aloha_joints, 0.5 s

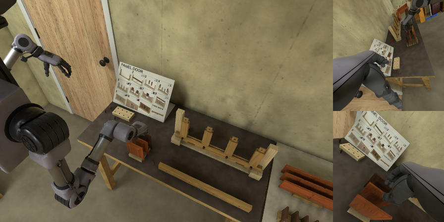R joints -13 1 124 2 -69 -3, 412 -268 178, 9 0 -100, 99 5 9, 22, tips 15 28 124, 22 66 125, 5 65 125, -11 40 66, -27 38 60. L joints 22 41 107 -107 96 143, 440 260 374, 0 1 -100, -50 87 1, 96, tips 15 12 123, 26 -105 124, 5 -106 125, -16 -106 122, -40 -102 103. Torso joints 730. Base. Camera -131 -697 1141, 60 29 -74, 46 -89 2
[0.375, 0.715, 1.870, -1.867, 1.678, 2.490, 1.00, 0.015, 0.012, 0.123, 0.026, -0.105, 0.124, 0.005, -0.106, 0.125, -0.016, -0.106, 0.122, -0.040, -0.102, 0.103, -0.229, 0.013, 2.170, 0.037, -1.205, -0.046, 0.23, 0.015, 0.028, 0.124, 0.022, 0.066, 0.125, 0.005, 0.065, 0.125, -0.011, 0.040, 0.066, -0.027, 0.038, 0.060, 0.730, 0.000, 0.000, 0.000]

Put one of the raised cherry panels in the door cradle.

[0.376, 0.715, 1.870, -1.867, 1.678, 2.490, 1.00, 0.015, 0.012, 0.123, 0.026, -0.105, 0.124, 0.005, -0.106, 0.125, -0.016, -0.106, 0.122, -0.040, -0.102, 0.103, -0.249, 0.004, 2.092, 0.031, -1.100, -0.045, 0.23, 0.015, 0.028, 0.125, 0.022, 0.065, 0.126, 0.005, 0.066, 0.126, -0.011, 0.041, 0.066, -0.027, 0.038, 0.059, 0.730, 0.000, 0.000, 0.000]
